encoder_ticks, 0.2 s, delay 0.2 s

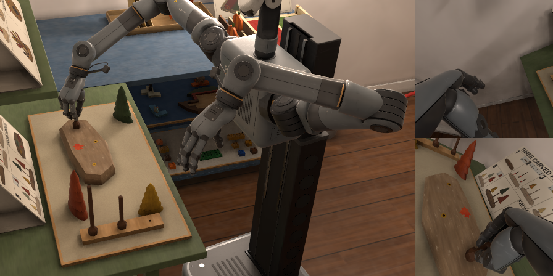R joints 54 101 -85 93 -34 36 111, 522 -407 100, 0 0 -100, 78 63 0, 2, tips 17 35 123, 24 55 125, 6 51 124, -14 43 56. L joints 67 130 -29 140 109 -75 59, 415 315 417, 0 0 -100, -96 -28 0, 96, tips 17 13 122, 29 -106 123, 6 -107 125, -18 -107 121. Torso joints 628. Camera 964 1304 1297, -40 -70 -59, -89 46 5
2667,3199,1080,3102,1659,2453,3311,2,17,35,123,24,55,125,6,51,124,-14,43,56,2805,3525,1715,3639,3288,1190,2719,96,17,13,122,29,-106,123,6,-107,125,-18,-107,121,628

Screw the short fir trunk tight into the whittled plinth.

2724,3044,1071,2863,1672,2834,2897,9,18,30,123,25,62,125,6,58,124,-14,43,57,2806,3526,1716,3638,3289,1190,2718,96,17,13,122,29,-106,123,6,-107,125,-18,-107,121,627
